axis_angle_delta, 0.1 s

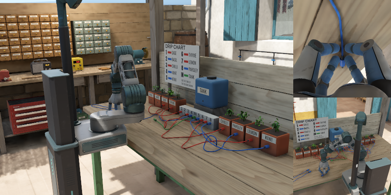R 286 347 869, -1 0 -100, -98 21 1, 23, tips 0 -21 158, 21 0 157, 0 21 157, -21 0 157. Base. Camera -435 -1427 1466, 45 86 -24, 88 -48 -3

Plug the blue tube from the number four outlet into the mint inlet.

position: -0.1 0.0 -1.5; rotation: 0.50 -0.41 0.76 0.7; gripper: 2.3; thumb: 0.0 0.0 0.0; index: 0.1 0.0 0.0; middle: 0.0 0.1 0.0; ring: 0.0 0.0 0.0
